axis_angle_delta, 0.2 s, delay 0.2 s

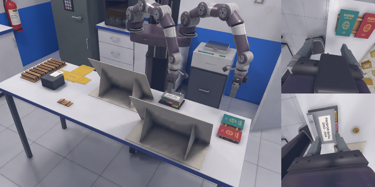R 385 124 107, 0 0 -100, 96 -29 0, 49. L 419 503 170, 0 0 -100, 93 -38 0, 94. Base. Camera 1659 116 915, -82 -12 -56, -17 98 3

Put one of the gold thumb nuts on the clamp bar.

right position: 7.8 -4.8 -0.4; rotation: -0.13 0.06 0.99 3.3; gripper: 4.6
left position: 0.0 0.0 0.0
